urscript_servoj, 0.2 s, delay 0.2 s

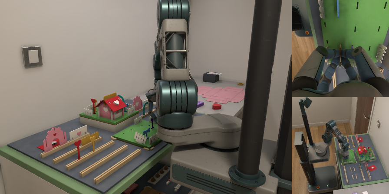R joints -48 100 12 124 -1 44 -5, 370 -122 71, 1 1 -100, 70 -72 0, 4, tips 0 -12 156, 11 0 157, 0 12 156, -11 0 157. Torso joints 595. Base. Camera -152 761 470, 54 -80 -27, -83 -56 0
servoj([-0.8362, 1.7420, 0.2172, 2.1620, -0.0171, 0.7612, -0.0940])
rq_move(248)
set_thumb([0.000, -0.012, 0.156])
set_index([0.011, 0.000, 0.157])
set_middle([0.000, 0.012, 0.156])
set_ring([-0.011, 0.000, 0.157])
set_torso([0.595])
set_base([0.000, 0.000, 0.0000])

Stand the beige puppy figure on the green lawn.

servoj([-0.8362, 1.7416, 0.2216, 2.1645, -0.0169, 0.7533, -0.0937])
rq_move(229)
set_thumb([0.000, -0.020, 0.157])
set_index([0.020, 0.000, 0.157])
set_middle([0.000, 0.019, 0.157])
set_ring([-0.019, 0.000, 0.157])
set_base([0.000, 0.000, -0.0001])
